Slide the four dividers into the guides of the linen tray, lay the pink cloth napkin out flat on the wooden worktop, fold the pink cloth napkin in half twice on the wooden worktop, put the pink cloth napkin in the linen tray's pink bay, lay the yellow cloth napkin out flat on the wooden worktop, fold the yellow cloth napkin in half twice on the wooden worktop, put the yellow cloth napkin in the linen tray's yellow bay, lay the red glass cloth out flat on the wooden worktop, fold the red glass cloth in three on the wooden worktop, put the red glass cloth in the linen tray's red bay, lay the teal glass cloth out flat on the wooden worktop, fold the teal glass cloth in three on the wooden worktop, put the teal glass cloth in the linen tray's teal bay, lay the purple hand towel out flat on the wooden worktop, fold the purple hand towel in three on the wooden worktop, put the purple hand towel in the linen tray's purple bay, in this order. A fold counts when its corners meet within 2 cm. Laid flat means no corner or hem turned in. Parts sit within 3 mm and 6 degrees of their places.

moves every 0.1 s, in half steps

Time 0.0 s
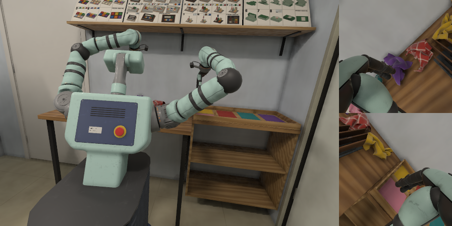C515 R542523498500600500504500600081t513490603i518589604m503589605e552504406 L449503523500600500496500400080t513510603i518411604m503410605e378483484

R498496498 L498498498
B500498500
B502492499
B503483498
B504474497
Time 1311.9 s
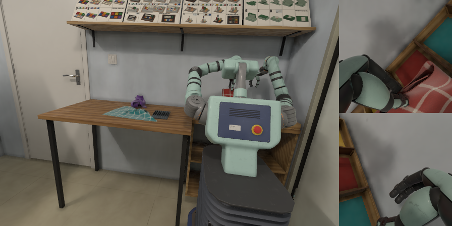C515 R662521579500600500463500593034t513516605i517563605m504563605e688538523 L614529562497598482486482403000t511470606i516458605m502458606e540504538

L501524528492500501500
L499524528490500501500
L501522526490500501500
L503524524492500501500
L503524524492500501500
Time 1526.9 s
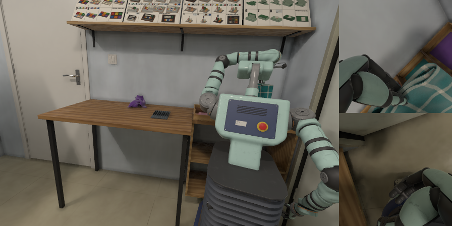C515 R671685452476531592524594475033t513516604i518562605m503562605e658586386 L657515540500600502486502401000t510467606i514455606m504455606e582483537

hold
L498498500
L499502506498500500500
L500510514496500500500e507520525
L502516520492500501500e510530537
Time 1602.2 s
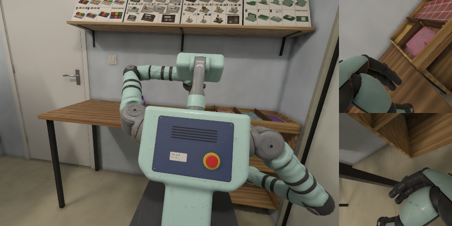C515 R570644462402521494509564577033t513516604i518562605m503562605e639602380 L530543492502599514481514403032t513483604i518438605m504438605e449507468

R513372589542448449500e555410638
R524368582540456445500e545394622
R535364574539464443500e534382599
R544358567541474441500e525374576
R549352557539482443500e516372550
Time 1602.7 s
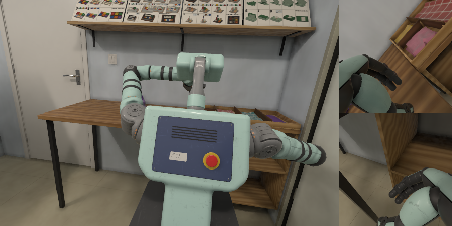C515 R579610484435573479499527596033t513516604i518562605m503562605e651571409 L530543492502599514481514403032t513483604i518438605m504438605e449507468

R552348544538490445500e509378527
R556348532538496447500e505388507
R557356519535502454500e503404492
R553362508531506460500e500416482
R548372498530508464500e499430472
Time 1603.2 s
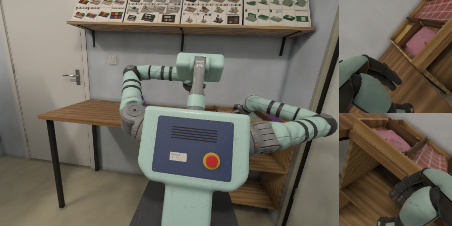C515 R596571493477597507503494600033t513516604i518562605m503562605e653540409 L530544492502599514481514403032t513483604i518438605m504438605e449507468

R545384491527510471500e498446468
R539398485523510475500e498458470
R532420484518510482500e497474476
R524436485514508486500e498480480
R517456488511506491500e498488486
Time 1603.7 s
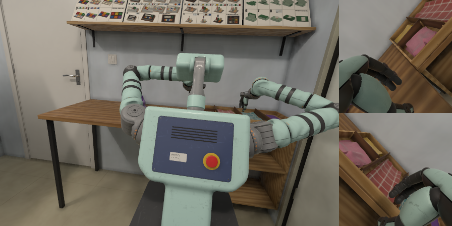C515 R608546490500596527508473596033t513516604i518562605m503562605e652529399 L530544492502599514481514403032t513483604i518438605m504438605e449507468

R509470491507504493500
hold
R498496498
hold
hold
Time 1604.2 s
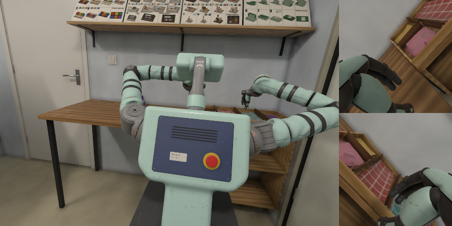C515 R609543489503595530509469595033t513516604i518562605m503562605e652528398 L530543492502599514481514403032t513483604i518438605m504438605e449507468

hold
hold
hold
R496496497
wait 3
R498496498 B500501500
B502506500
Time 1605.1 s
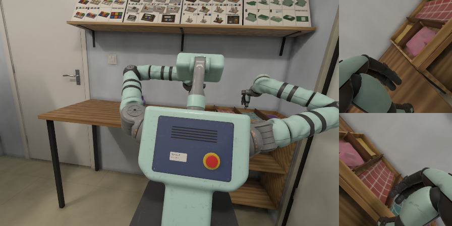C515 R609543489503595530509469595033t513516604i518562605m503562605e652527398 L530543492502599514481514403032t513483604i518438605m504438605e449507468

B505512500
B507519500
B509526500
B511532499
B514538499
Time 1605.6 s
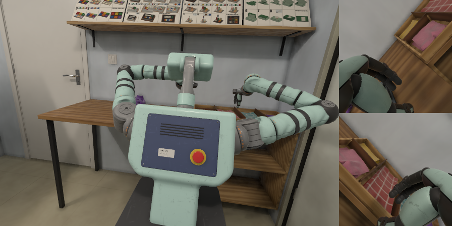C515 R600543494503595530509469595033t513516604i518562605m503562605e641528404 L521543497502599514481514403032t513483604i518438605m504438605e438507474

B516544500
B517548500
B519553500
B521557499
B522560499
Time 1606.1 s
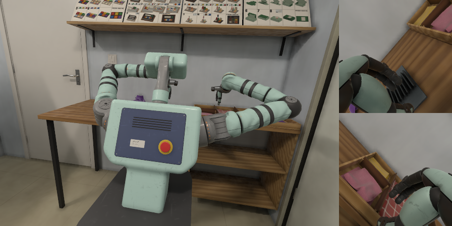C515 R572543509503595530509469595033t513516604i518562605m503562605e615528417 L494543512502599514481514403032t513483604i518438605m504438605e413507488

B523563500
B523565500
B524566499
B524567499
B524567499
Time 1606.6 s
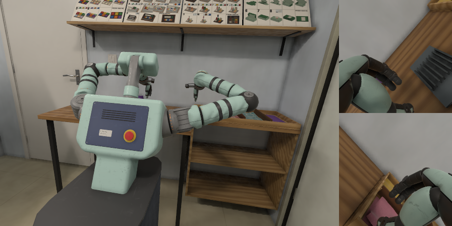C515 R539543527503595530509469595033t513516604i518562605m503562605e582527435 L460543530502599514481514403032t513483604i518438605m504438605e379507506

B524566499
B523564500
B522561500
B521558499
B520555499
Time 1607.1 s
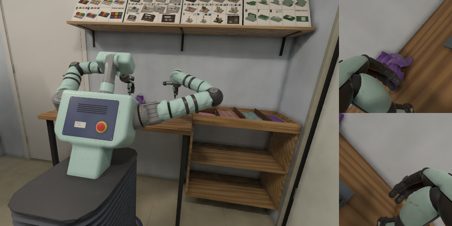C515 R507543544503595530509469595033t513516604i518562605m503562605e549527452 L428543548503599514481514403032t513483604i518438605m504438605e347507524

B518551500
B517546500
B515540500
B513535500
B510529499
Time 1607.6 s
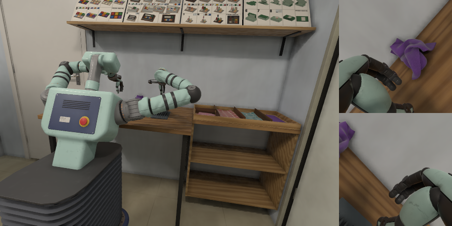C515 R484543557504595530509470595033t513516604i518562605m503562605e527527465 L405544560503599514481514403032t513483604i518438605m504438605e325507537

B508522499
B506516500
B503509500
hold
hold
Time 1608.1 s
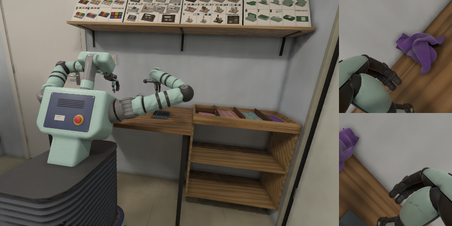C515 R477543561504595530510470595033t513516604i518562605m503562605e520527468 L398544564503599514480514403032t513483604i518438605m504438605e318507541

hold
hold
hold
hold
hold
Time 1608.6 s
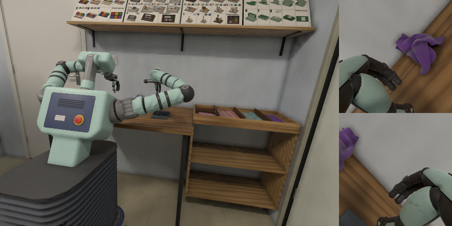C515 R478543560503595530510469595033t513516604i518562605m503562605e520528468 L399543564502599514480514403032t513483604i518438605m504438605e318507541

hold
R488504514498496500500t500499500i500502500m500502500 L501504512498504500500t500502500i500499500m500499500
R477512529494492499500t500497500i500503500m500503500 L507514525496510500500t500504500i500496500m500497500
R471520542490490499500i500504500m500504500 L510522535496516502500m500496500
R466522550488486499500m500502500 L513524539496522502500
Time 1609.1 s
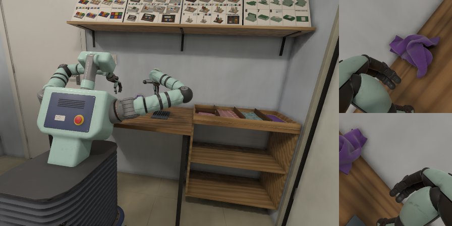C515 R474546566502597526505474596038t512514604i518565606m503565605e519531478 L401547569502599511473511404038t513486604i518435605m504435605e318512544

R462524553488484499500t500496500i499504500m500504500 L513528541494524503500t500504500i500497500m500496500
R460526555488484499500t500497500i499502500m500502500 L513528543494522501500m500498500
R460528555488484499500t500495500i500504500m500504500 L513528545494522501500t500505500i500495500m500496500
R460528555488484499500t500498500i500502500m500502500 L515528542494524503500t500502500i500498500m500498500
R460524555488484499500t500495500i500505500m500505500 L515528542494524503500t500505500i500495500m500495500
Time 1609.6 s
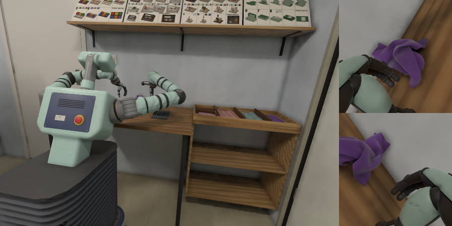C515 R464554582499599513489487599047t512509604i518569606m503569605e512537499 L405555581501600504452504412048t512491604i518430605m504430605e320524550

R462524553490484499500t500498500i500502500m500502500 L515528541494522501500t500502500i500498500m500498500
R465528546490486499500t500495500i500504500m500504500 L512528535494520501500t500505500i500496500m500496500
R469530540490486497500t501498500i500502500 L510530529496518502500t500502500i500499500m500498500
R470530534492488497500t501496500i500503500m501503500 L509528523498516502500t500503500i500497500m500497500
R471530530492488497500 L508528517498516502500
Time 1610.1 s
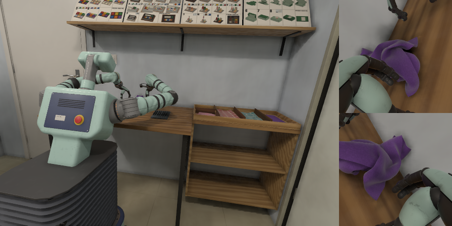C515 R454564595500600500475500597057t513504604i518574606m503574605e502542513 L409565591498600499436498424057t512495604i518426605m503426605e324534553

R475530527492488497500t500497500i500502500m500502500 L504526514496516502500t500503500i500497500m500498500
R477530523494490497500 L503526512496514502500m500498500
R484530514496494498500 L501524506498508500500
R489526505 L500520502500504500500
R494522503 L500516500
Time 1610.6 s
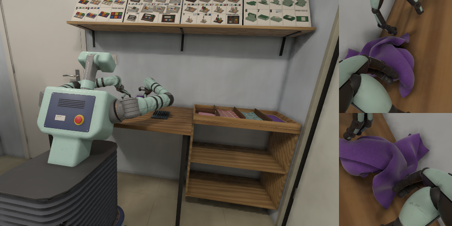C515 R449573600502600495468506595061t513502604i518576606m503576605e495546520 L410572594496600497429495430061t512498604i518424605m503424605e326540554

R496518500 L500514498
R496516498 L500512498
R498512498 L500510496
R498504498500498500500
hold
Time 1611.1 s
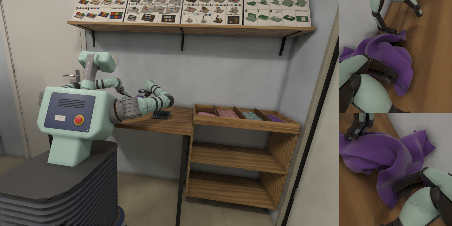C515 R449577600502600495468505595061t513502604i518576606m503576605e495549520 L410576594496600497429495430062t512498604i518423605m503424605e326542554

R500496498
hold
L498498498
L496500500
R498498500 L496502500
R498500502 L494502501
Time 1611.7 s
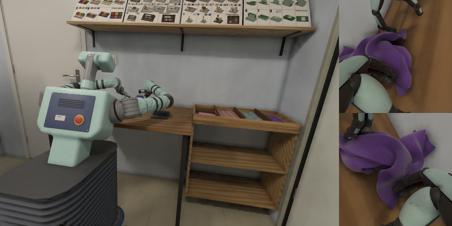C515 R449577601502600495468505594061t513502604i518576606m503576605e495549520 L410576594496600497429495430062t512498604i518423605m503424605e325542554

R498500500 L494502501i499501500
R498500498 L496504500
R498500498 L498504498
R498500500500502500500 L498506500i501500500
R500500500 L498506500i501500500
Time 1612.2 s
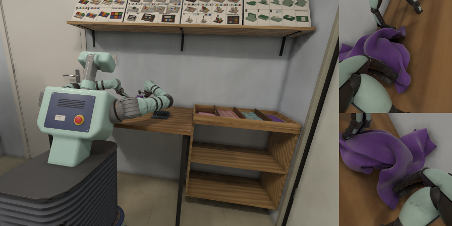C515 R449578601502600495468505595061t513502604i518576606m503576605e494549520 L409578595496600497429495430061t512498604i518424605m503424605e325543554

R500500498 L500504500
L502504500
R500498498
R500498498
hold
Li500499500
hold
Li500498500
hold
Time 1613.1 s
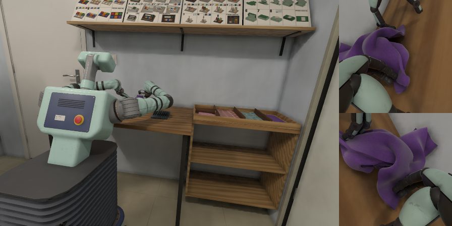C515 R449579601502600495469505595061t513502604i518576606m503576605e495550520 L410579595497600497429496430061t512498604i518424605m503424605e325544554

R502496498
Li500498500
Li500498501
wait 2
R498498498 Li500498500
R498500500
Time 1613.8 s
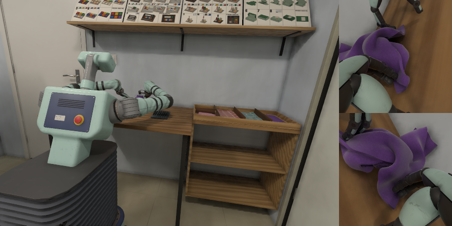C515 R449579601502600495469505595061t513502604i518576606m503576605e495550520 L410579595497600497429496430061t512498604i518424606m503424605e325544554

R500500500
R500500498 Li500498499
R500500498
R500500498
R498500498
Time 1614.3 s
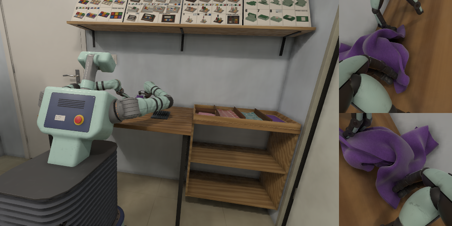C515 R449580601502600495469505595061t513502604i518576606m503576605e495550520 L410579595497600497429496430062t512498604i518424605m503424605e325544554

R498500498
R500500498
R500500498
R500502498i500501500
Rm500501500 L498500498
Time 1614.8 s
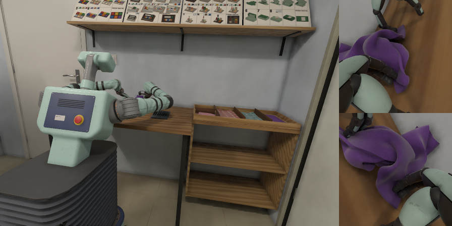C515 R449580601502600495469505595061t513502604i518576606m503576605e495551520 L410579595497600497429496430062t512498604i518423605m503424605e325544554

hold
Rm501501500
hold
Ri500501499
hold
R498498496 L496500498498498502500
R497500492m500501501 L492500497
R499500488500502500500m500500501 L485500496500496500500
R498500484500504500500 L479500492500494500500i500501500
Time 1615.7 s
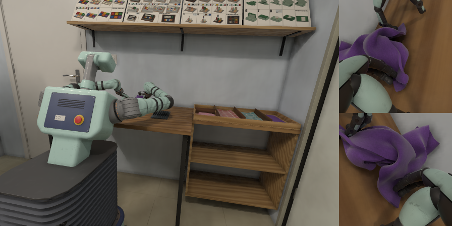C515 R449580600501600496469504595063t513502604i518577605m504578605e496551519 L408579595497600497430495429063t512498604i518421605m503424605e324544554

R496500482498504498500 L475500491500494502500i500503500
R496500482498504498500i500499501 L473500491498494502500
R496500482498504500500m500497500 L473500491498494502500i499504500
R496500482498504500500 L475500491500494502500i499504501
R498502482498504500500 L473500491500494500500i499505501
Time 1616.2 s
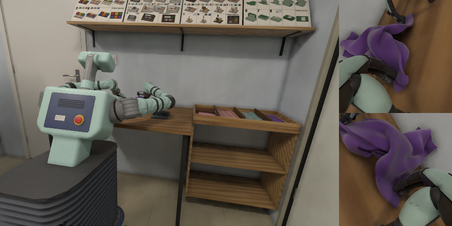C515 R448580596501600495473505596062t513502604i518577605m504577605e498550517 L402579593496600497434495425063t512498604i518422605m503424605e317543553

R498502480498504500500 L473500491498494500500
R498500480498504500500i500499500 L473500491498494502500i499505501
R498500482498504498500 L475502491498494502500
R496502482498506498500 L475502491498494502500
R496502482i500499500m500498501 L473500491498494502500
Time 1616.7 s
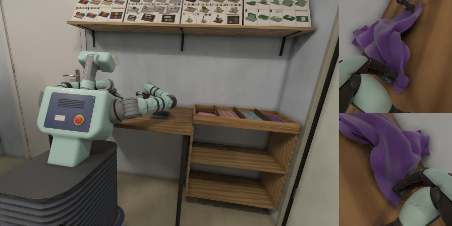C515 R448580591502600495477505597062t513502604i518577605m504577605e500549515 L395579591497600497438495422062t512498604i518423606m503424605e311542551

R498500484498504500500 L475500493498494502500
R498500486 L481502494
R497502490498502500500i500499500 L487502495498498502500
hold
Rm500498500
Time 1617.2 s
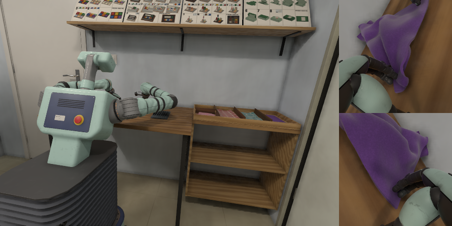C515 R447580589501600495479505598061t513502604i518576605m503576606e501549514 L391579590496600496440495420062t512498604i517424606m503424605e308542550

R500502498
Li500504499
Rm500499500 L498498498500500500500
hold
Li500502500
L498496498498498502500
L496492498i500500501
